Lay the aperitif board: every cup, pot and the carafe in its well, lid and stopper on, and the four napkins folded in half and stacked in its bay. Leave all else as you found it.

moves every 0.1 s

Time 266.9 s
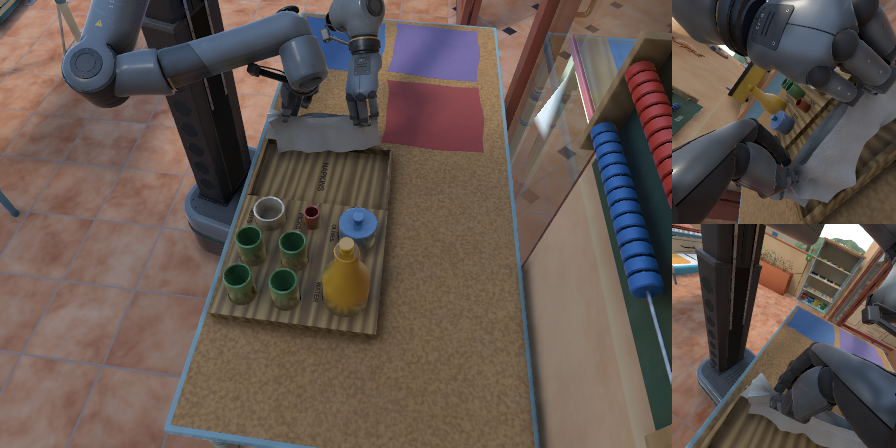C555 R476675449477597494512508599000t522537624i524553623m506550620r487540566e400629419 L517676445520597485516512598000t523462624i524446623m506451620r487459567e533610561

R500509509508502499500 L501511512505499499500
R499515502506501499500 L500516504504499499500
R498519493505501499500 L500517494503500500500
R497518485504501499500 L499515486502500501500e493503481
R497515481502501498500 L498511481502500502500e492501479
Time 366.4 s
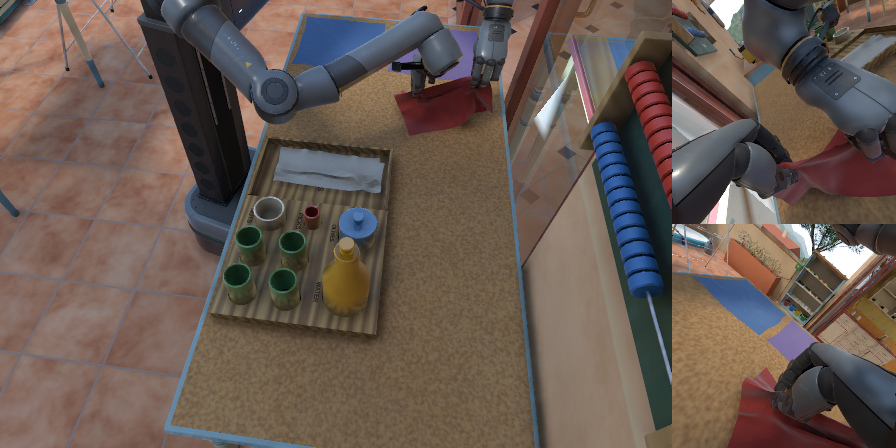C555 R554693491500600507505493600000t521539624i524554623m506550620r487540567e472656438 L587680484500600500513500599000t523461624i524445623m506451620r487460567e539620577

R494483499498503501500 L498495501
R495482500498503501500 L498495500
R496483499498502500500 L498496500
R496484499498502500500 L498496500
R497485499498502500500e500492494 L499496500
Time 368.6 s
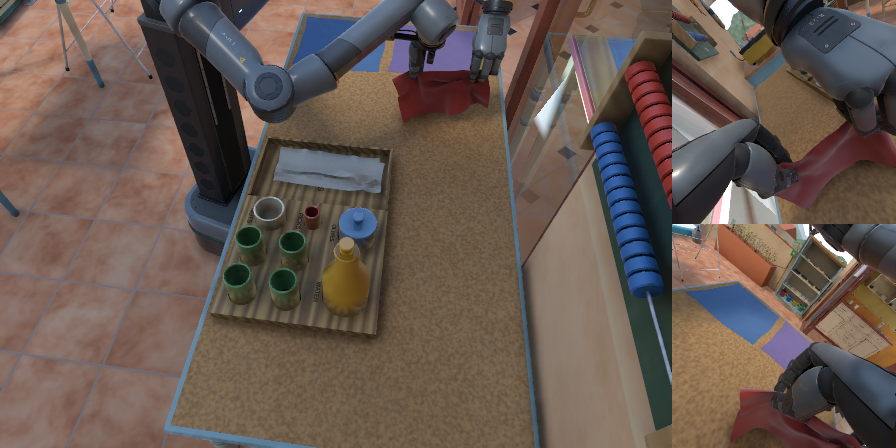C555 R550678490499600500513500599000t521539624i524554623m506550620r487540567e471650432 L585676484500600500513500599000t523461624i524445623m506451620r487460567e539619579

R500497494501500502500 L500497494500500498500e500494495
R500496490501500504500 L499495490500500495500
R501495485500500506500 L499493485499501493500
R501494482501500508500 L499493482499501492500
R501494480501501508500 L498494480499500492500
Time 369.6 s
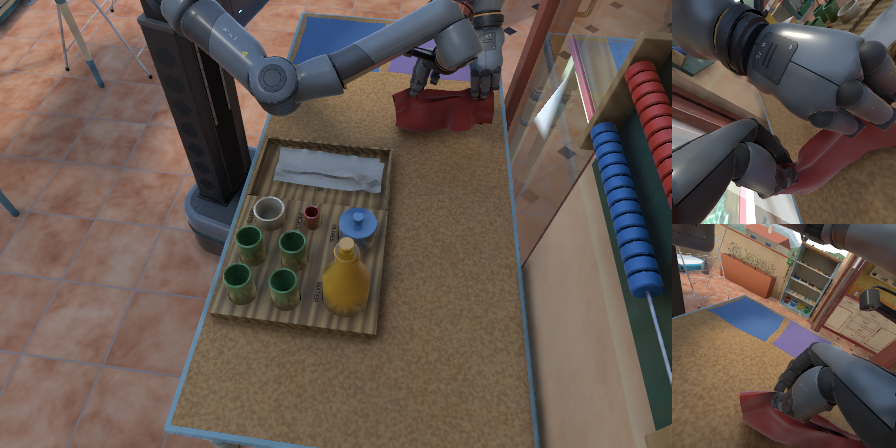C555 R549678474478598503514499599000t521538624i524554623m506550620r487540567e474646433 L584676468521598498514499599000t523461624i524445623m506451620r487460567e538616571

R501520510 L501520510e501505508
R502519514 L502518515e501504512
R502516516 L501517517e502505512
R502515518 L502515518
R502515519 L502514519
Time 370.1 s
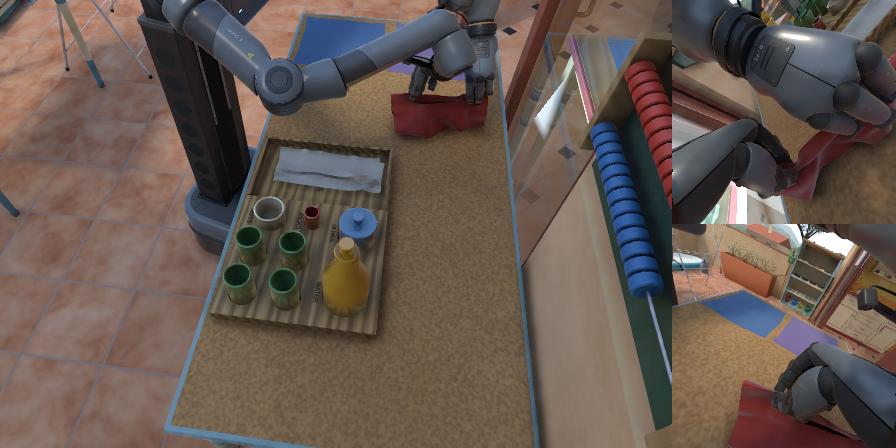C555 R551689482478597503514500599000t521538624i524554623m506550620r487540567e476650437 L585686477522597497514500599000t523461624i524445623m506451620r487460567e539618577

R502513520500500498500 L503513520500500501500
R502512520 L502513520501500502500
R502511520499500497500 L503512520501500503500
R502511520499500496500 L503511520500500504500
R501511521500500495500 L503512520501500505500
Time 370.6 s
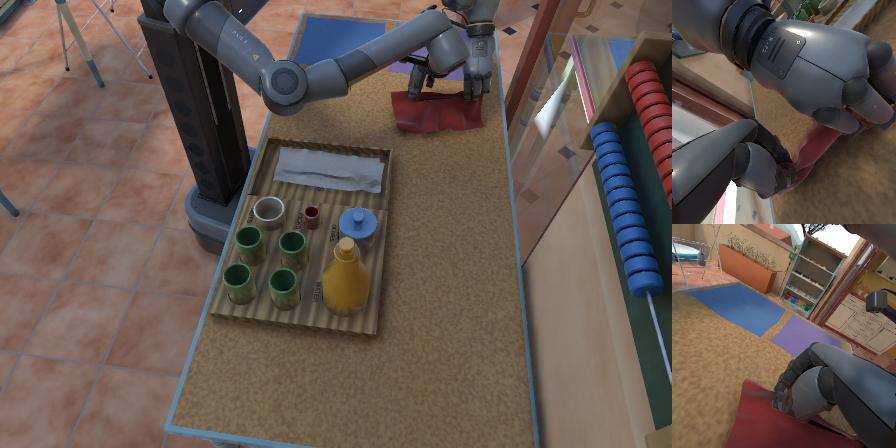C555 R552696493483598502514500599000t521538624i524554623m506550620r487540567e477653441 L587693488517599498514500599000t523461624i524445623m506451620r487460567e539622584

R501510521500500495500 L503511520501500505500
R501510521499500494500 L504510521501500505500
R502509521499500494500 L504510521501500506500
R502509521500500494500 L503510520501500506500e499504505
R501508520500500493500 L503509520501500506500
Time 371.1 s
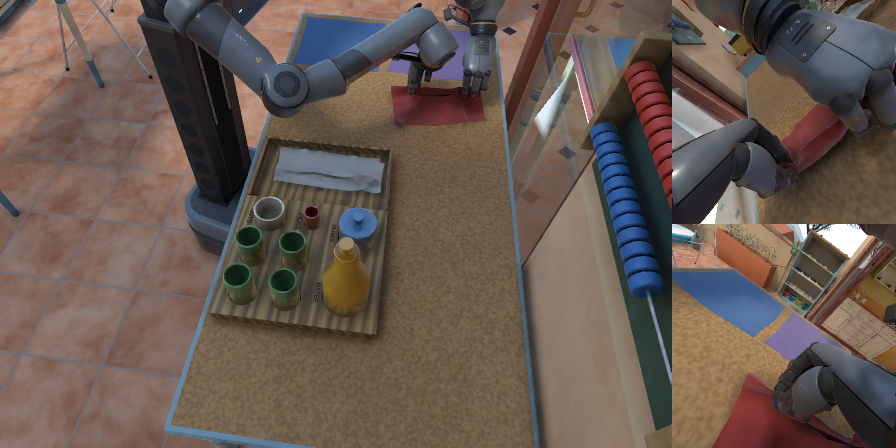C555 R554701505493600501514500599000t521538624i524554623m506550620r487540567e476658444 L589699499507600500514499599000t523461624i524445623m506451620r487460567e538626589

R500507517499500494500 L504507517501500506500
R500505514499500495500e500502501 L503506513501500505500
R501504510500500497500 L501505509500500503500
R501502506500500498500 L501502506500499502500
L500501503
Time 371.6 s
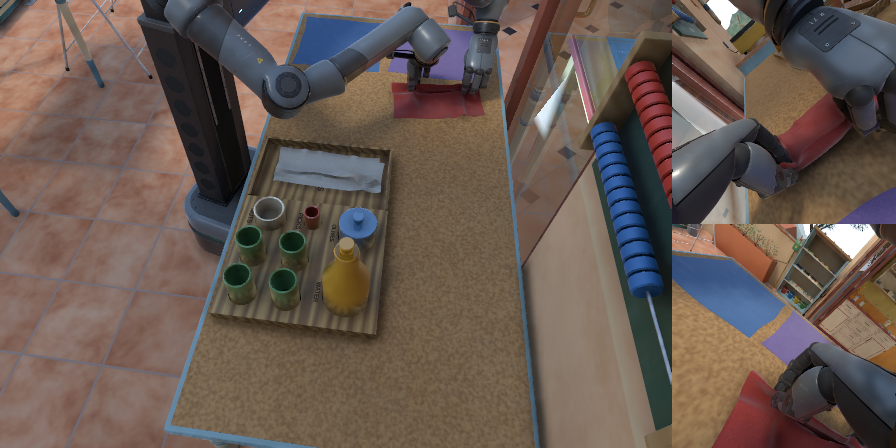C555 R554703511500600500514500599000t521538624i524554623m506550620r487540567e476659446 L590701505500600500514500599000t523461624i524445623m506451620r487460567e538628590

hold
hold
hold
R500501500
R500502500
R500503500
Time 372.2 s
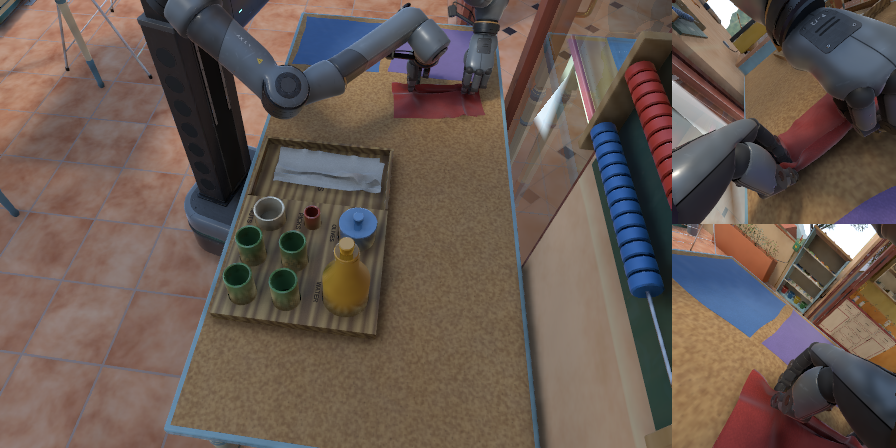C555 R554704511500600500514500599000t521538624i524554623m506550620r487540567e476659446 L590701505500600500514500599000t523461624i524445623m506451620r487460567e538628590

hold
hold
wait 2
Rt497483500i500502502m500507505
Rt497481500
Rt497479500
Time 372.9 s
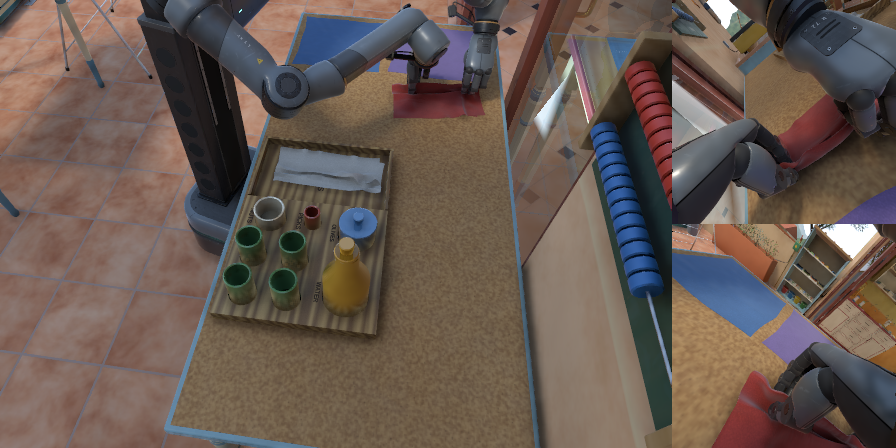C555 R554704511500600500514500599012t519527624i524555624m506555624r487540567e476660446 L590701505500600500514500599000t523461624i524445623m506451620r487460567e538628590

Rt498486500
hold
hold
hold
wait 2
R498500501
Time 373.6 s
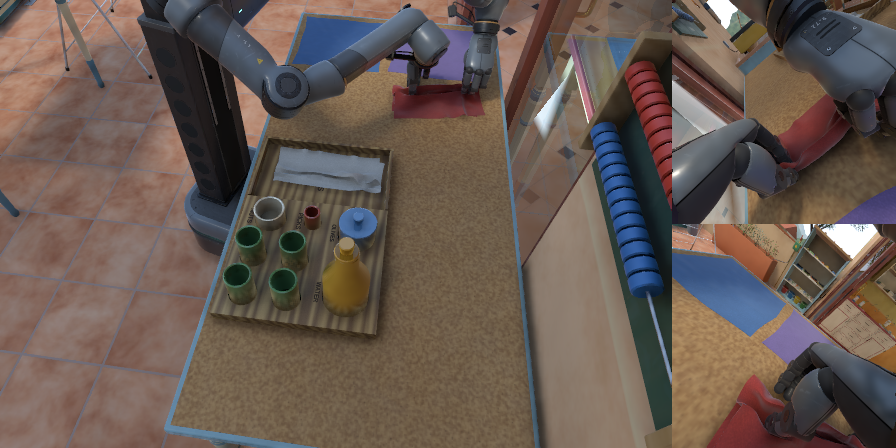C555 R554704511500600500514500599026t517513624i524556625m506556625r487540567e476660446 L590701505500600500514500599000t523461624i524445623m506451620r487460567e538628590

R497500501
R496500502
R495500502
R494500503
R494500503
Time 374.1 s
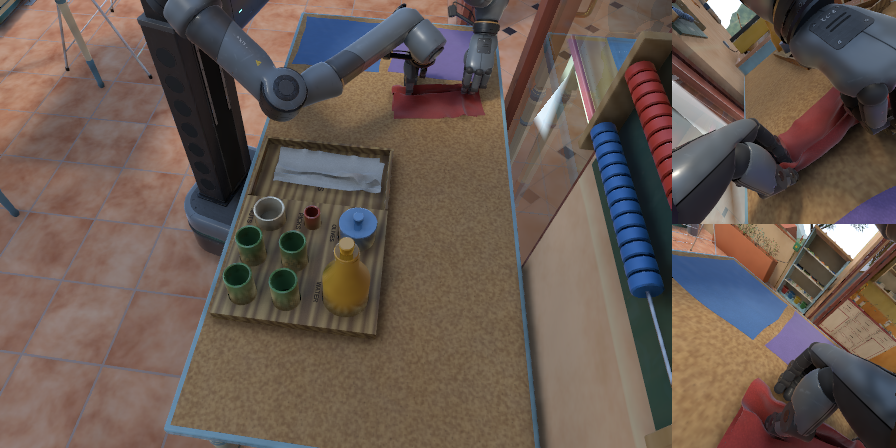C555 R552704512500600500514500599027t517513624i524556625m506556625r487540567e475661445 L590701505500600500514500599000t523461624i524445623m506451620r487460567e538628590

R496500502
R497500501
R498501500501500500500
R499501500502500499500
R500501499
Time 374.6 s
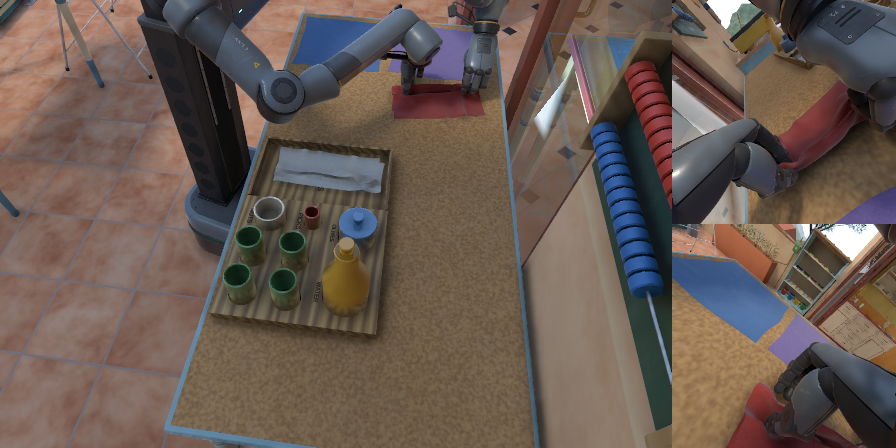C555 R551705512500600501514498599027t517513624i524556625m506556625r487540567e473662444 L590701505500600500514500599000t523461624i524445623m506451620r487460567e538628590

R500502499502500500500
R500503500
R500504500501500500500
R500504500501500500500
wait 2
R500500499
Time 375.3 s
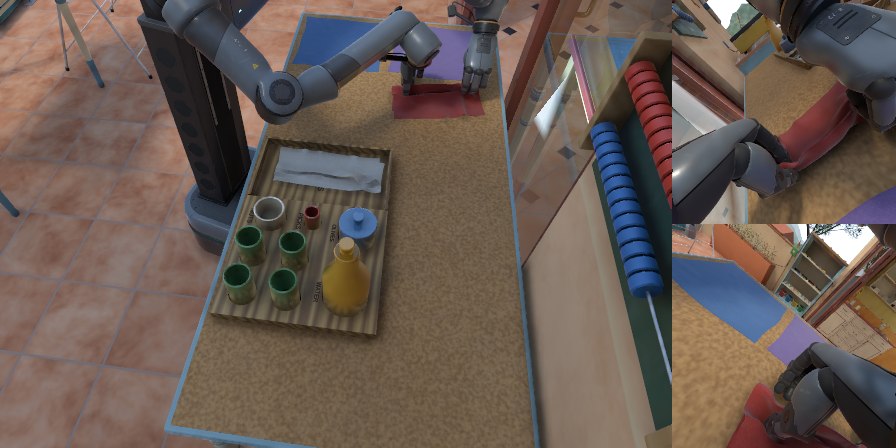C555 R551705512501600503514497599027t517513624i524556625m506556625r487540567e473662444 L590701505500600500514500599000t523461624i524445623m506451620r487460567e538628590

R500495499
R500492500
R499491500
R499494500
hold
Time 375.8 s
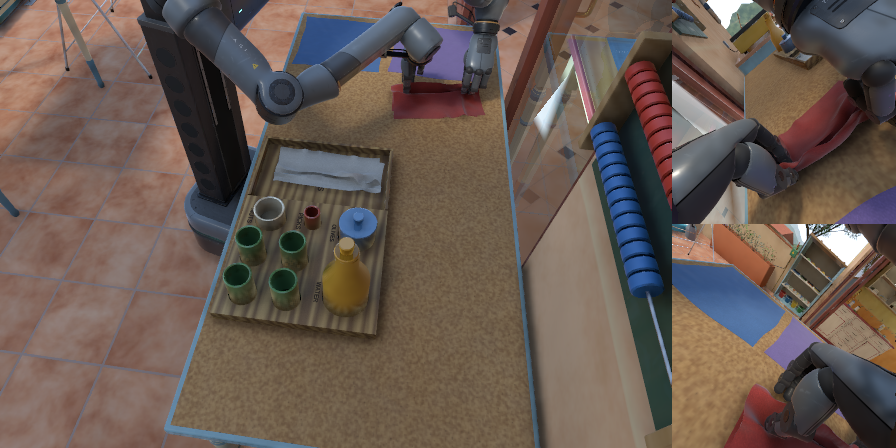C555 R551702512501600504514496599027t517513624i524556625m506556625r487540567e473661443 L590701505500600500514500599000t523461624i524445623m506451620r487460567e538628590

hold
hold
Rt498489500
Rt498487501
Rt498487500
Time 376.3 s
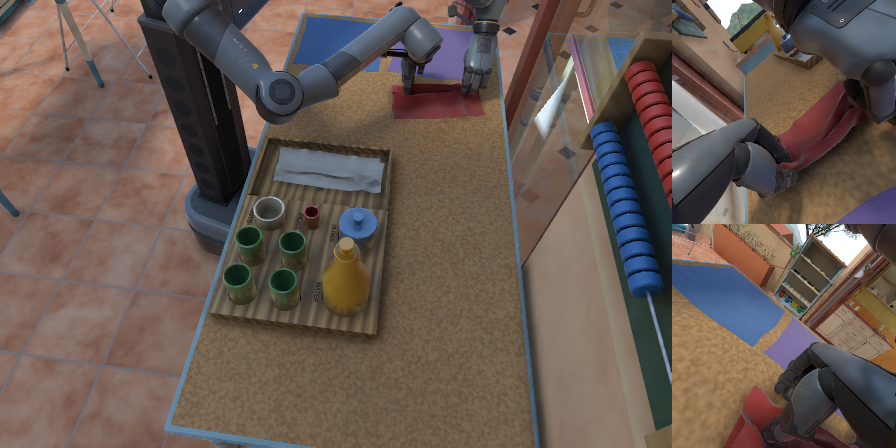C555 R551701512501600504514496599038t515502625i524556625m506556625r487540567e473661443 L590701505500600500514500599000t523461624i524445623m506451620r487460567e538628590

Rt498488499
Rt498490498
hold
hold
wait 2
R500503499
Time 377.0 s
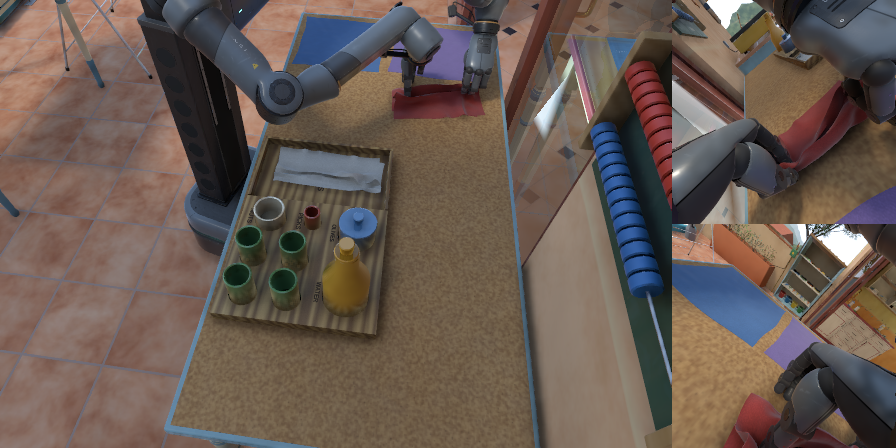C555 R551701512501600504514496599049t513491623i524556625m506556625r487540567e473661443 L590701505500600500514500599000t523461624i524445623m506451620r487460567e538628590

R499506497
R499507497
R500506499
R500505500
R500504500
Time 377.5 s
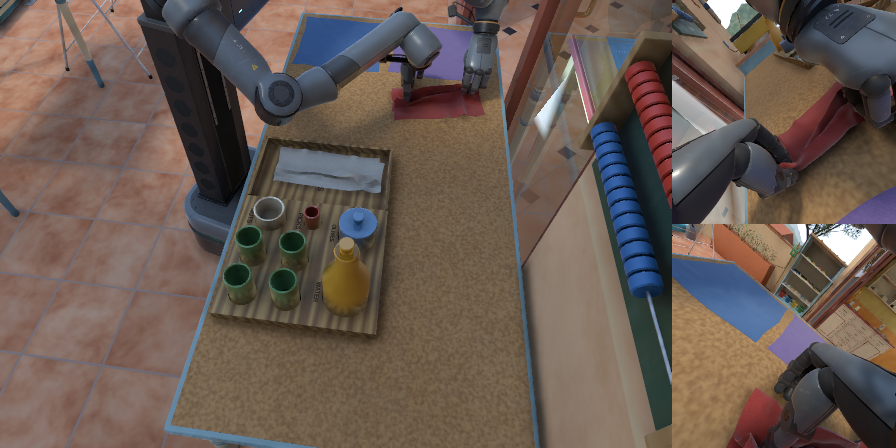C555 R551705511501600504514496599049t513490622i524556625m506556625r487540567e472662444 L590701505500600500514500599000t523461624i524445623m506451620r487460567e538628590

R500503500
hold
hold
R500502500t502512501
Ri500501500
Rt502511501
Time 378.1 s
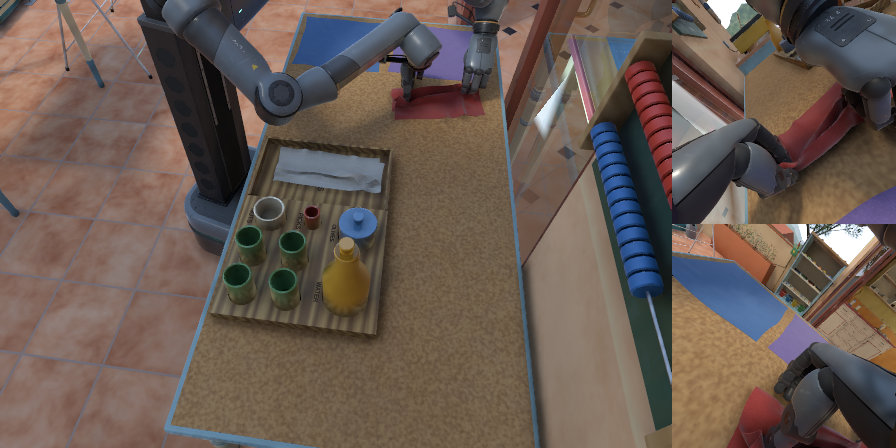C555 R551705511501600504514496599046t513494623i524556625m506556625r487540567e472662444 L590701505500600500514500599000t523461624i524445623m506451620r487460567e538628590

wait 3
Ri500499500
hold
hold
R499501501503500500500
R500500501505500500500
R500500502506500500500
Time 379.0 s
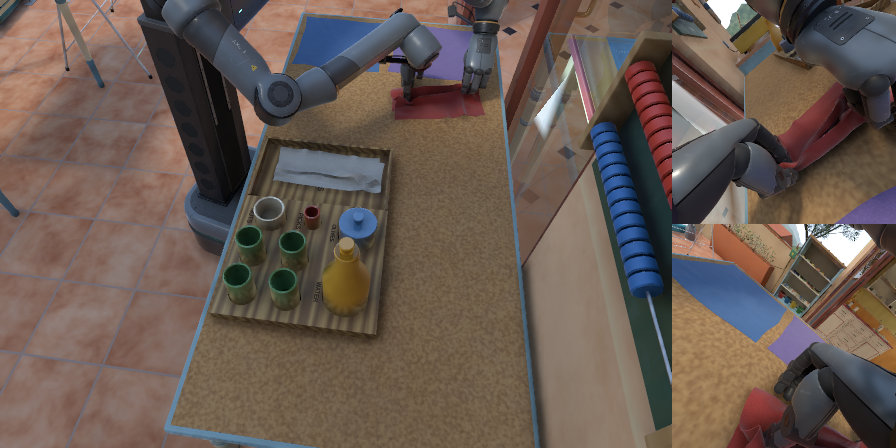C555 R551705511501600505514495599041t514499623i524556625m506556625r487540567e472663443 L590701505500600500514500599000t523461624i524445623m506451620r487460567e538628590

R500500504505500500500
R500501507
R501502508
R501502508
R500502507
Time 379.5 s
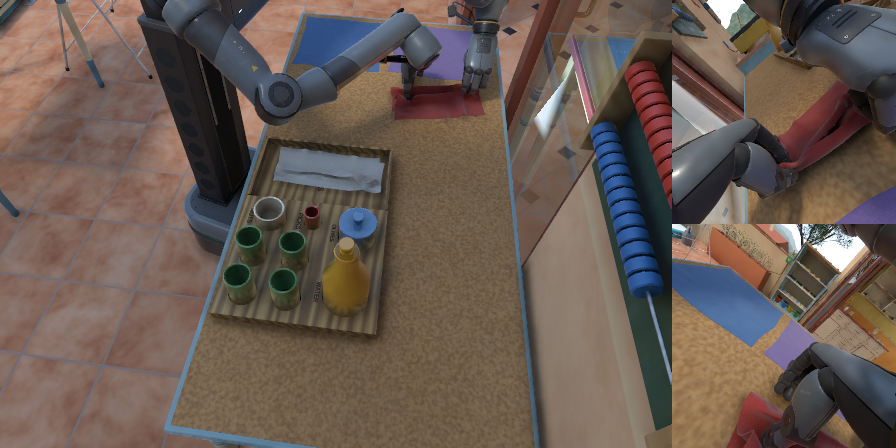C555 R551704514501600510514490599041t514499623i524556625m506556625r487540567e472663445 L590701505500600500514500599000t523461624i524445623m506451620r487460567e538628590

R500502507
R501502507
R501502506
R500502504
hold
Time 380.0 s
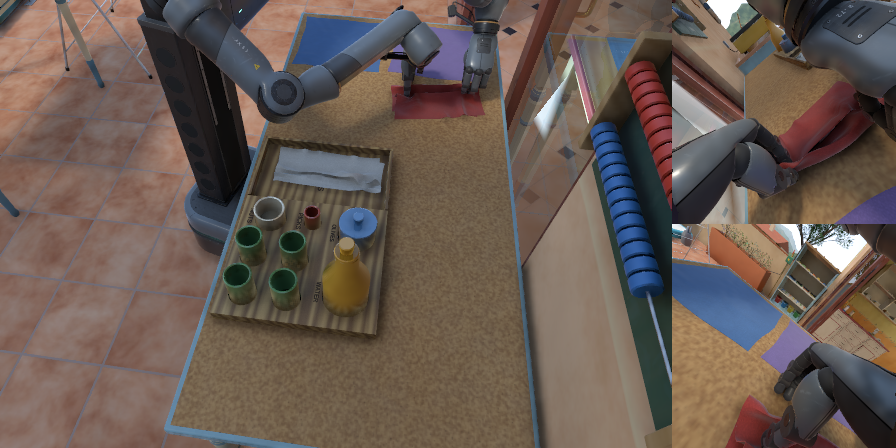C555 R551704517501600509514490599041t514499623i524556625m506556625r487540567e473663446 L590701505500600500514500599000t523461624i524445623m506451620r487460567e538628590

hold
R500502501
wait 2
R500499501
R500496500
R500491497500500500500
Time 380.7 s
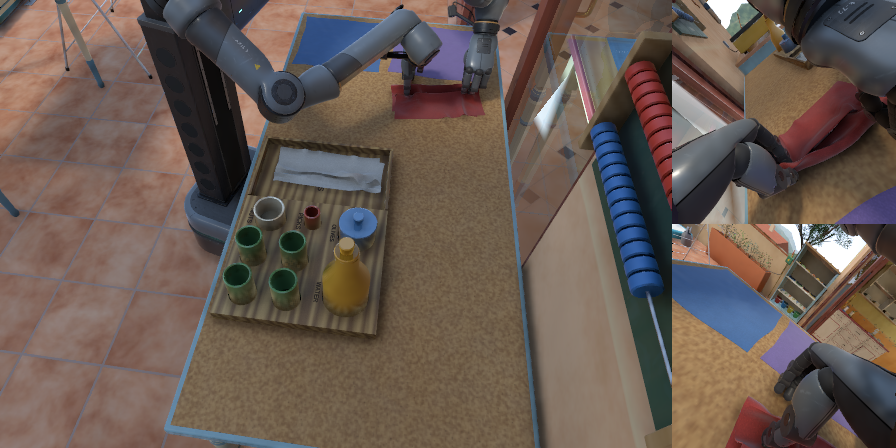C555 R551704518501600510514490599039t515501623i524556625m506556625r487540567e473663446 L590701505500600500514500599000t523461624i524445623m506451620r487460567e538629590

R499487494498500500500
R498489491497500500500
R498494489496499500500
R499497491497499501500
R500499494498500501500
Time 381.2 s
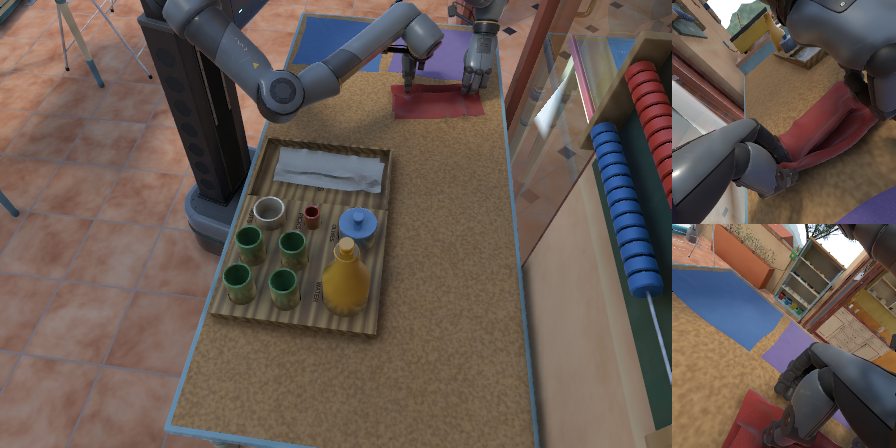C555 R551699513501600505513495599038t515502624i524556625m506556625r487540567e474661444 L590701505500600500514500599000t523461624i524445623m506451620r487460567e538628590

hold
R499500499
hold
hold
Rt502511500i501507500m500509500
hold
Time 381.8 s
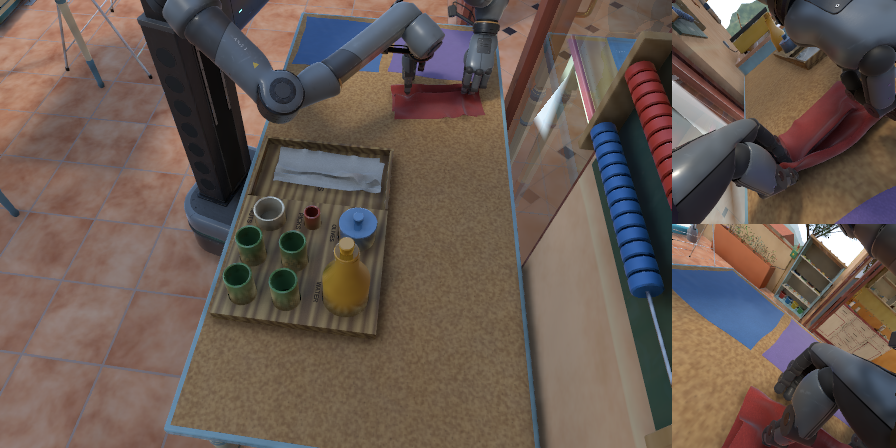C555 R551699512500600504513496599037t515504624i524558625m506559625r487540567e473660443 L590701505500600500514500599000t523461624i524445623m506451620r487460567e538628590

Ri501507500
Ri500504500
hold
hold
hold
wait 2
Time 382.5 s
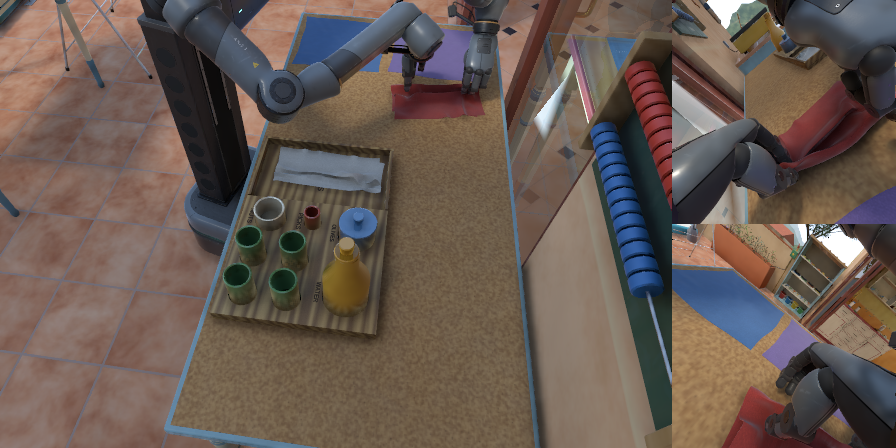C555 R551699512500600504513496599036t517513623i525565625m506565625r487540567e473660443 L590701505500600500514500599000t523461624i524445623m506451620r487460567e538628590

R499503502497500500500
R499506503494501500500
R500508503493501500500
R500508502493500501500
R500507501495500501500
